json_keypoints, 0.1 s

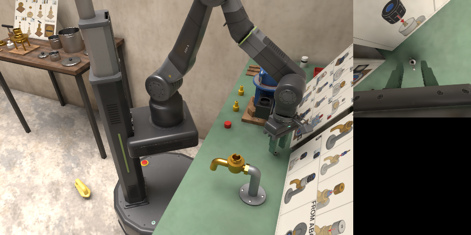R 380 -359 797, 0 0 -100, -95 -32 0, 34. Base. Camera -49 -948 1459, 12 78 -61, 98 -20 -6
{"arm": {"points": [379.4, -359.5, 916.7, 405.4, -350.8, 796.8, 353.9, -368.0, 796.7]}, "base": [0.0, 0.0, 0.000]}

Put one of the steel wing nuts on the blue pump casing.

{"arm": {"points": [379.4, -359.0, 901.3, 405.4, -350.3, 781.4, 353.7, -367.2, 781.3]}, "base": [0.0, 0.1, 0.000]}
